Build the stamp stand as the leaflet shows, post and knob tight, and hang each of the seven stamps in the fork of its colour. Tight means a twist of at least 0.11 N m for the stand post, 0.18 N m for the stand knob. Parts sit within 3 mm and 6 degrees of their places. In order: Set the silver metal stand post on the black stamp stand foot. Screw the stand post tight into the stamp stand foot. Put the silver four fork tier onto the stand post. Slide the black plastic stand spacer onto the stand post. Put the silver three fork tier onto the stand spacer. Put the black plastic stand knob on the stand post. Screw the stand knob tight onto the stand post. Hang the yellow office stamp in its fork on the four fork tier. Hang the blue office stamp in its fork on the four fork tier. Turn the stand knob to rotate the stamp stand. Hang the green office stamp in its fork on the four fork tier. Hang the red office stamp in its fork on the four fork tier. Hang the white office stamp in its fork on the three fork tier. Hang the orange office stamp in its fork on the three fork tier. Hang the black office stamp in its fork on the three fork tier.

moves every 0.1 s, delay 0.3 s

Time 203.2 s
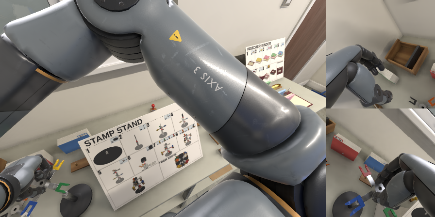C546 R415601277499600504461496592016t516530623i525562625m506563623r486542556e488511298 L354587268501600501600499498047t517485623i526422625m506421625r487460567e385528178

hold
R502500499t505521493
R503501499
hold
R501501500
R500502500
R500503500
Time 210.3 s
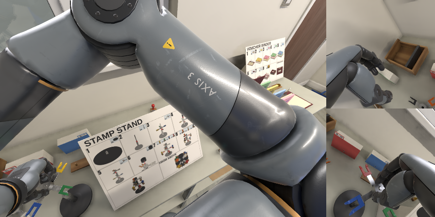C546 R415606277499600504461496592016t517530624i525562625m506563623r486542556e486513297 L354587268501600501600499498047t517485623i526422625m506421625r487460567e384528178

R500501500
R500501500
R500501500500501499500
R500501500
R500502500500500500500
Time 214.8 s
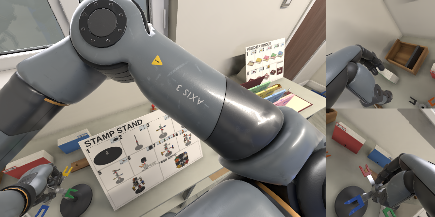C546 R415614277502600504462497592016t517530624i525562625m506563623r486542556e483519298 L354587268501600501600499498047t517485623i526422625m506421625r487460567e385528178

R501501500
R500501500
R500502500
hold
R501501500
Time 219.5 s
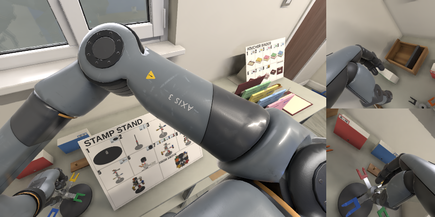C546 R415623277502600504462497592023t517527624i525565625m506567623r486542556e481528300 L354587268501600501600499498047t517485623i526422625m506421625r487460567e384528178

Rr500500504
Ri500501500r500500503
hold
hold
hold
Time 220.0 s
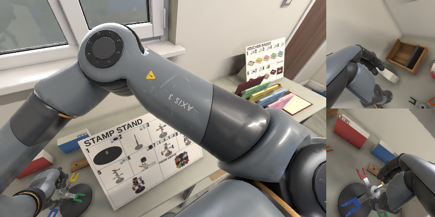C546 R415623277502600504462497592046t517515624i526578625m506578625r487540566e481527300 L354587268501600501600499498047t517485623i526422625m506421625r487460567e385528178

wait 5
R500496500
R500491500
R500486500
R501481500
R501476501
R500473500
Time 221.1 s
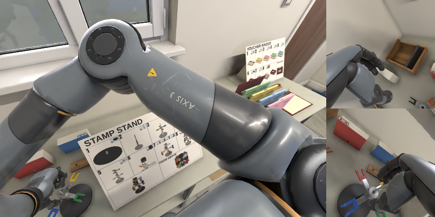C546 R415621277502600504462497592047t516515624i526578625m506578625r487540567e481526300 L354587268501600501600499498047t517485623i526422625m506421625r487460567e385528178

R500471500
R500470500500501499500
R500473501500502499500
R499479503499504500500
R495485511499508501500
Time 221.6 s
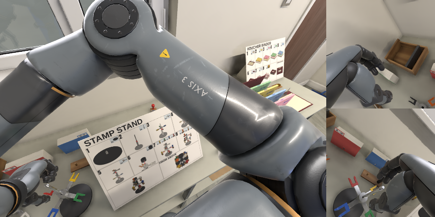C546 R415606277502600504462497592047t516515624i526578625m506578625r487540567e485519301 L354587268501600501600499498047t517485623i526422625m506421625r487460567e385528178

R492488520498512502500
R491492525498513502500
R492496526499514501500
R494500524499514500500
R495502523500514500500
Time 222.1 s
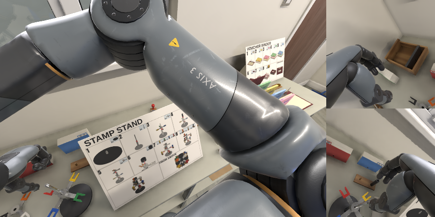C546 R413597283501600501476499597047t516515624i526578625m506578625r487540567e488516303 L354587268501600501600499498047t517485623i526422625m506421625r487460567e385528178

R497504523501513500500
R499506523500513500500
R501508523500514501500
R502509522500514500500
R503510520500513500500
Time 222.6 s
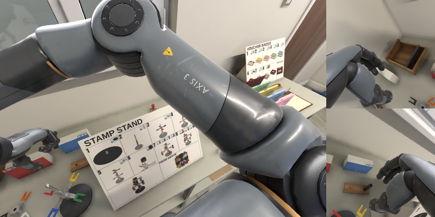C546 R410597296501600500502500600047t516515624i526578625m506578625r487540567e487520304 L354587268501600501600499498047t517485623i526422625m506421625r487460567e385528178

R504511519501513500500
R506512518501511500500
R507516517500508500500
R508520518500507500500
R509524517500507500500
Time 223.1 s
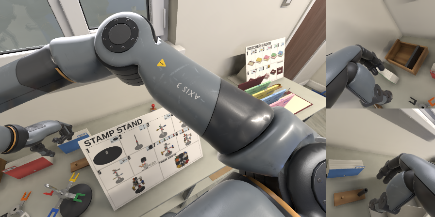C546 R411602307500600500525500597047t516515624i526578625m506578625r487540567e485525305 L354587268501600501600499498047t517485623i526422625m506421625r487460567e385528178

R509526514500507500500
R508526510500507500500
R506526506
R503526503500502501500
R502524502
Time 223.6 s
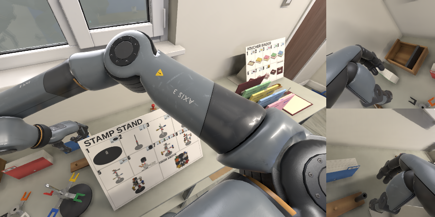C546 R416615316501600500541500591047t516515624i526578625m506578625r487540567e486532308 L354587268501600501600499498047t517485623i526422625m506421625r487460567e384528178

R502520501
R501515500
R500511500
R500505500
hold
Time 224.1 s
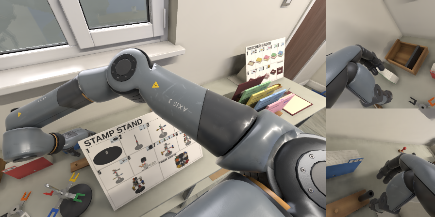C546 R418627318500600500544500590047t516515624i526578625m506578625r487540567e485540309 L354587268501600501600499498047t517485623i526422625m506421625r487460567e385528178

hold
R500500500
Rt500503500i500497500m500497500
R500501500t501505499m500497499
R500503500t501518497i499491499m500492498r500500498
R500505499t500501500i500499500m500499500r500501500
R500506499t501512498i499493499m500493499r500500499
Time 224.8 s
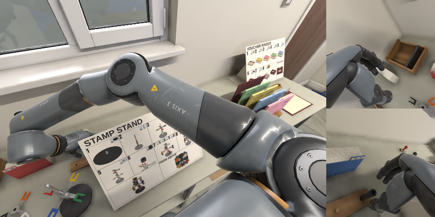C546 R418630318500600500544500590044t517516624i526577625m506577625r487540567e484542309 L354587268501600501600499498047t517485623i526422625m506421625r487460567e385528178

R500508500t500494501i500501500m500501501r500500501
R500509500501499500500i500501500
R499509500t499493501
R499508500
R500507500
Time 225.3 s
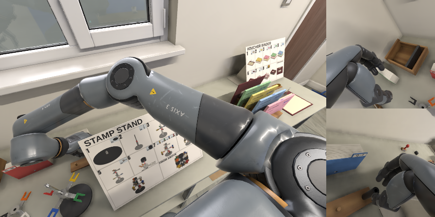C546 R418634318500600500543500590029t517526623i526571624m506571624r487540566e484544308 L354587268501600501600499498047t517485623i526422625m506421625r487460567e385528178

R501507501
R500505501
R500503500
hold
hold
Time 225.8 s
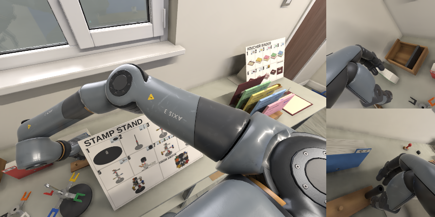C546 R418638318500600501543499590036t517521623i526573625m506573625r487540566e483547307 L354587268501600501600499498047t517485623i526422625m506421625r487460567e385528178

hold
Rt500506500i500495500m500495500
hold
Rm500495500
Rt500504500i500495500m500495500
R500500500t500504500i500495500m500495500
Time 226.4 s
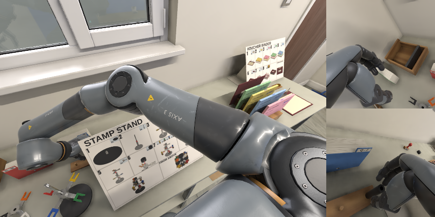C546 R417639318500600501543499590034t517521623i526572625m506572625r487540566e482548307 L354587268501600501600499498047t517485623i526422625m506421625r487460567e385528178

Ri500495500m500495500
Rt500504500i500495500m500495500
Rt500504500i500495500m500495500
Rt500504500i500495500m500495500
Rt500504500i500495500m500495500
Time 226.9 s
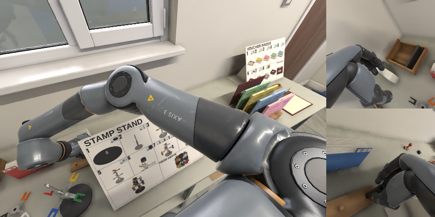C546 R417639318500600501543499590018t517529624i525564625m506563625r487540566e482548307 L354587268501600501600499498047t517485623i526422625m506421625r487460567e385528178

Rt500499500i500495500m500500499
Rt500504499i500498499m500498499
Rt501510497i500497498m500495498r500500498
Rt502516495i500495498m500493497r500500497
Rt501512497i500496499m500494498
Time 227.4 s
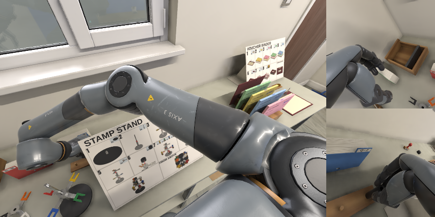C546 R417639318500600501543499590012t517530624i524558625m506560625r487540566e482548307 L354587268501600501600499498047t517485623i526422625m506421625r487460567e384528178

Rt501511497i500495499r500500497
Rr500500497
Rt501511497
Ri500494498m500493497r500500497
Rt501512497
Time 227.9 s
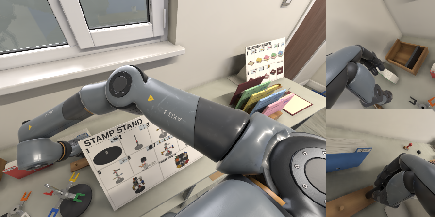C546 R417639318500600501543499590009t517533623i524558625m506559625r487540563e482548307 L354587268501600501600499498047t517485623i526422625m506421625r487460567e384528178

Rt501512496r500501497
Rt501513496
Rr500501498
Rr500501498
Rt502513496
Rt502514496r500501499
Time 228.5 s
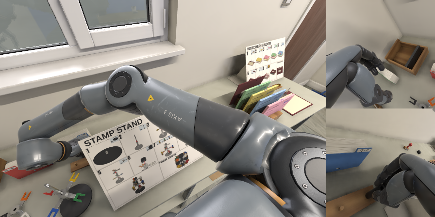C546 R417639318500600501543499590009t517533623i524558625m506559625r487541558e482548307 L354587268501600501600499498047t517485623i526422625m506421625r487460567e385528178

Ri499493497m500492496
R500498500
R500495500t502515495
R500490500
R500486500
R500482500500500499500
R500479500
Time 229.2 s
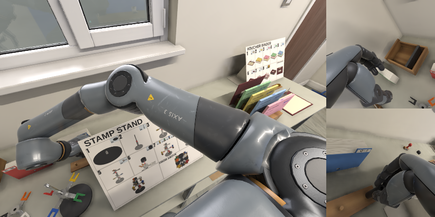C546 R417638318500600501543499590008t517533624i524557624m506558624r486543556e483547307 L354587268501600501600499498047t517485623i526422625m506421625r487460567e385528178

R499477500
R499477499499498500500
R498477497
R496477496500498500500
R495477494500497500500
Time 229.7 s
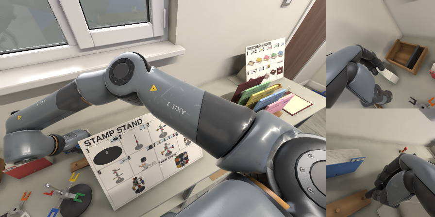C546 R417627318501600501543499590008t517533623i524558624m506559625r486543556e484541308 L354587268501600501600499498047t517485623i526422625m506421625r487460567e385528178

R495477494500497500500
R495478494500497500500
R495479494500496500500
R496479493500495500500
R496478490500494500500
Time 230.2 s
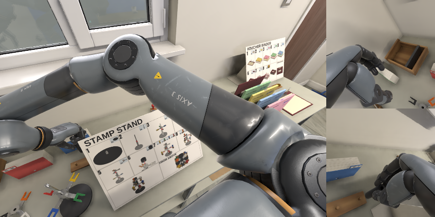C546 R415615315500600500538500593008t517533623i524558624m506559625r486543556e485533308 L354587268501600501600499498047t517485623i526422625m506421625r487460567e385528178

R495478489500493500500
R495478488500493500500
R496479487499493500500
R497480486499492500500
R497482485500492500500
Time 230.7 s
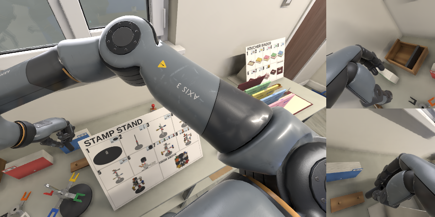C546 R412603311500600500528500596008t517533623i524558624m506559624r486543556e486526306 L354587268501600501600499498047t517485623i526422625m506421625r487460567e384528178

R497484485500492500500
R497487483500491500500
R498487482500489500500
R500488480500488500500
R501489478500488500500
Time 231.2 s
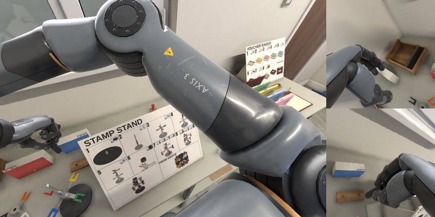C546 R410592303500600500513500599008t517533623i524558624m506559624r486543556e487520304 L354587268501600501600499498047t517485623i526422625m506421625r487460567e384528178

R503492476500488500500
R504494476500488500500
R505497478500488500500
R507500479499489500500
R508502480499490500500
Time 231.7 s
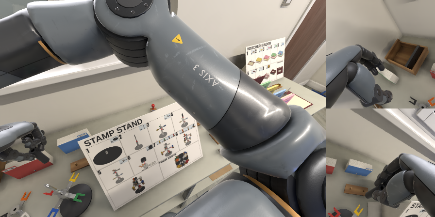C546 R410587291500600500491500600008t517533623i524558624m506559624r486543556e489514303 L354587268501600501600499498047t517485623i526422625m506421625r487460567e384528178

R508503483500491500500
R506503487500493500500
R504503490500495499500
R503502494
hold
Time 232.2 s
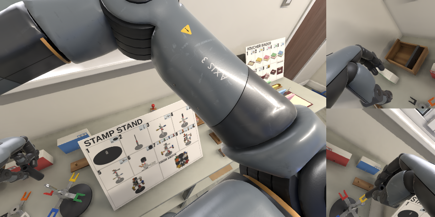C546 R413587280500600500471500596008t517533623i524558624m506559624r486543556e491512303 L354587268501600501600499498047t517485623i526422625m506421625r487460567e384528178

hold
hold
hold
R500501500500500501500
R501502500
R501503500501500500500
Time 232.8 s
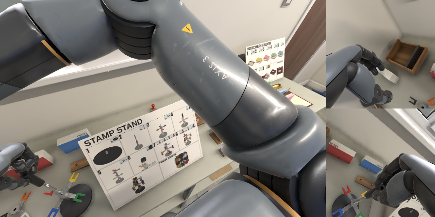C546 R415588277501600500467500594008t517533623i524558624m506559624r486543556e491511303 L354587268501600501600499498047t517485623i526422625m506421625r487460567e384528178

R501503499
R501503499501500501500
R501503499502500501500
R501503499
R501503499
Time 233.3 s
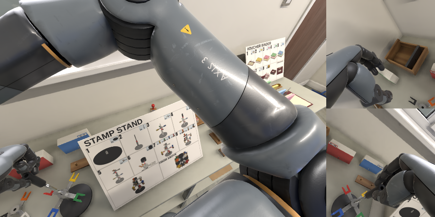C546 R415589277500600501467499594008t517533623i524558624m506559624r486543556e491512302 L354587268501600501600499498047t517485623i526422625m506421625r487460567e385528178

R501502500
hold
hold
hold
hold
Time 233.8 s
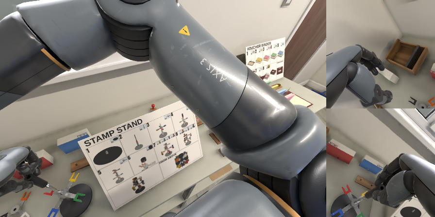C546 R415590277499600503467497594008t517533623i524558624m506559624r486543556e490512302 L354587268501600501600499498047t517485623i526422625m506421625r487460567e385528178

R500502500
R500503500
R501503499
R501503499
R500503500
R500503500
R501503500501500500500
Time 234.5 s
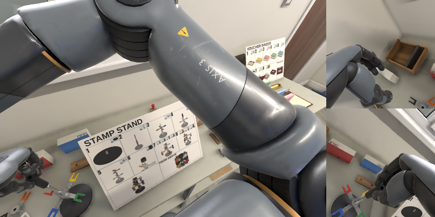C546 R415592277499600503467497594008t517533623i524558624m506559624r486543556e490512302 L354587268501600501600499498047t517485623i526422625m506421625r487460567e385528178

R501503500
R500502499
R500502499
R501503500
R501503500
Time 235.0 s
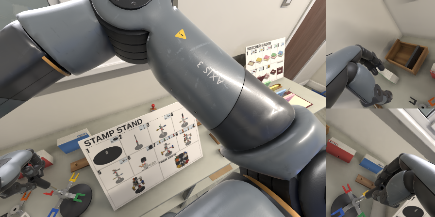C546 R415593277499600504467496594008t517533623i524558624m506559624r486543556e489513302 L354587268501600501600499498047t517485623i526422625m506421625r487460567e385528178

R500503500
R500503500
R500503499
hold
hold
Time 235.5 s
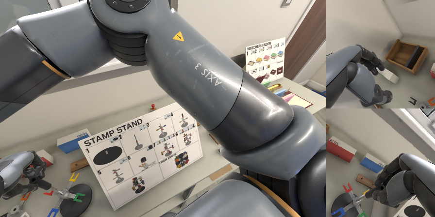C546 R415595276499600504467496594008t517533623i524558624m506559624r486543556e489513301 L354587268501600501600499498047t517485623i526422625m506421625r487460567e384528178

hold
R501501500
R500504500
R500505500
R500505500
R501506500
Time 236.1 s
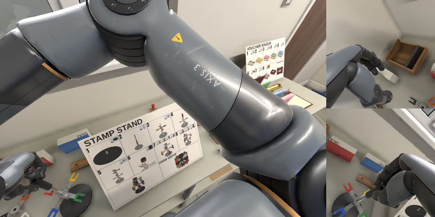C546 R415596276499600504467496594008t517533623i524558624m506558624r486543556e488514301 L354587268501600501600499498047t517485623i526422625m506421625r487460567e384528178

R501506500
R500506500
R500506500
R500505500
R500505500
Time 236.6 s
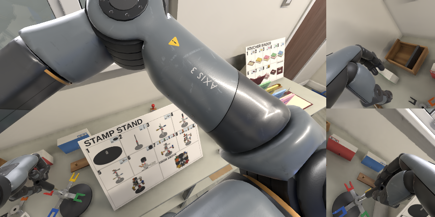C546 R415599276499600504467496594008t517534623i524558624m506558624r486543556e488515301 L354587268501600501600499498047t517485623i526422625m506421625r487460567e385528178

R501505500
R501505500
R501506500
R501506499
R501505499
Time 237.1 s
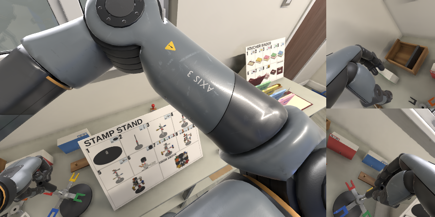C546 R415602276499600504467496594008t517534623i524558624m506558624r486543556e487517301 L354587268501600501600499498047t517485623i526422625m506421625r487460567e385528178

R501505500
R501506500
R501506500
R500506500
R500506499t501514495m500493497
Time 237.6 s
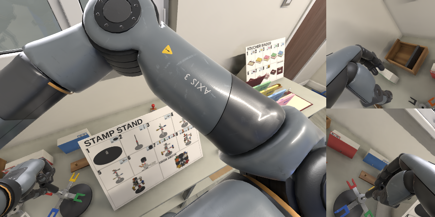C546 R416605276499600504467496594008t517534623i525558624m506559624r486543556e486518301 L354587268501600501600499498047t517485623i526422625m506421625r487460567e385528178

R500505499
R501505500
R501505500
R500505500
R500505500
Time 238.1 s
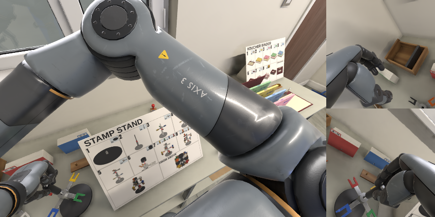C546 R415608276500600504467496594008t517534623i525558624m506559625r486543556e485520301 L354587268501600501600499498047t517485623i526422625m506421625r487460567e385528178

R501505500
R501505500
R500506500
R500506500
R501505500
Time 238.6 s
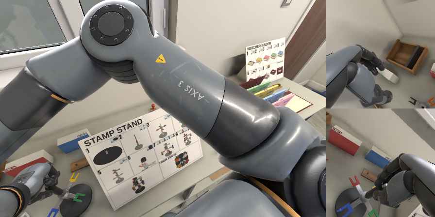C546 R415611276499600504467496594008t516534623i525558624m506559625r486543556e484521300 L354587268501600501600499498047t517485623i526422625m506421625r487460567e385528178

R501504500
hold
hold
Rt501511497i500494498m500494498
Rt500504499i500498499m500498499
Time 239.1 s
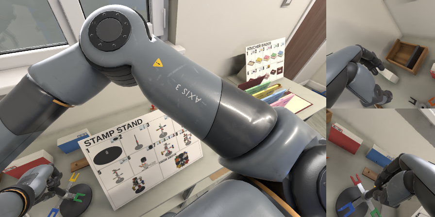C546 R415614277499600504467496594008t516534623i525558624m506559625r486543556e483523300 L354587268501600501600499498047t517485623i526422625m506421625r487460567e385528178

Rt500499500i500501500m500501500
Rt500499500i500501500m500501500
Rt500498500i500502500m500502500
Rt500498500i500502500m500502500
Rt500494500i501507500m500507500r500499502
Rt500489500i501513500m500512500r500499505
Rt500484500i502516500m500516500r500498507
Rt500488500r500498506
Rm500506500r500499505
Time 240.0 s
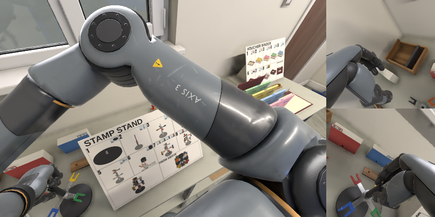C546 R416614277500600504467496594016t516530623i525562624m506563625r486542556e483523300 L354587268501600501600499498047t517485623i526422625m506421625r487460567e385528178

Rr500500504
hold
hold
Rt501500500
hold
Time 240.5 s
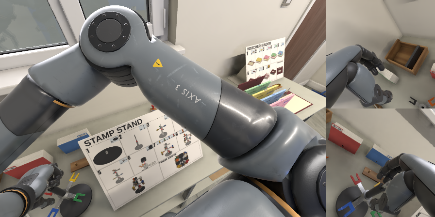C546 R416614277499600504467496594047t516515623i526578624m506578625r487540565e483523300 L354587268501600501600499498047t517485623i526422625m506421625r487460567e385528178

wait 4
R500494500
R501487501
R501479501 L500500500500498500500
R501473500 L501500500500495500500
R500469502500501500500 L501501500500492500500
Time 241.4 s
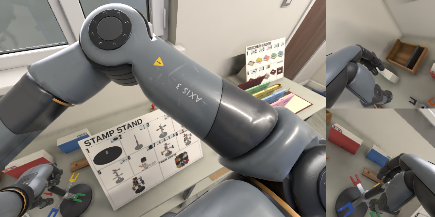C546 R416612277499600504467496594047t517515623i526578624m506578625r487540567e483522300 L354587268501600501600499498047t517485623i526422625m506421625r487460567e385528178

R498470505499504500500 L501502501500490500500
R494478515499508500500 L501502501500488500500
R489486525499512500500 L501503501499486500500
R488492533498514500500 L501504501499485500500
R488494536498513500500 L502504501500485500500
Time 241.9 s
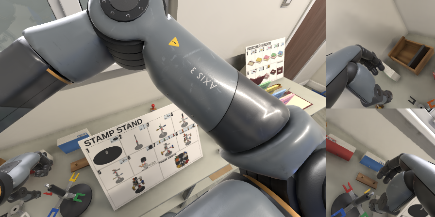C546 R415597279499600503471497596047t517515623i526578624m506578625r487540567e488515302 L354587268501600501599499511047t517485623i526422625m506421625r487460567e383526181

R491494537499512500500 L502504501500485500500
R496493536500511500500 L502504501500485500500
R502493538500510500500 L501504501500485500500
R506493541500510500500 L502504500500485500500e498492517
R510493544500510500500 L502505501499485500500
